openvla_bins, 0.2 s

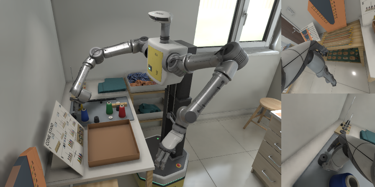R -512 140 1541, -33 88 35, -38 -46 80, 30, tips 13 19 134, 16 83 136, 7 47 80, -11 43 71. L 119 309 958, -2 87 49, 67 -35 65, 104, tips 9 10 133, 25 -112 135, 6 -113 135, -11 -113 131. Base. Camera 948, 2 -87 -49

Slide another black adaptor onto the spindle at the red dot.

121 143 134 128 128 128 73 128 128 128 128 128 128 128 128 128 128 128 128 128 128 128 128 128 128 255 128 128 128 128 128 128 128 128 128 128 128 128 128 128 128
